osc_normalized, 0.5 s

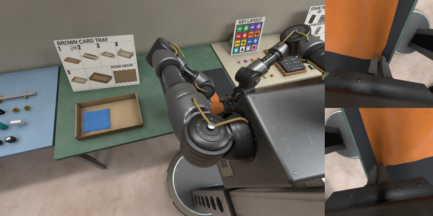R 339 -110 796, 1 1 -100, 99 11 1, 6. L 310 124 797, 1 0 -100, -99 -14 -1, 10. Base. Camera -15 389 1606, 47 -12 -88, -18 -98 4

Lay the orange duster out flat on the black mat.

[0.030, 0.007, 0.000, 0.004, -0.036, -0.005, 0.86, 0.033, 0.002, -0.003, 0.010, -0.032, -0.003, 0.87, 0.000, 0.000, 0.000]
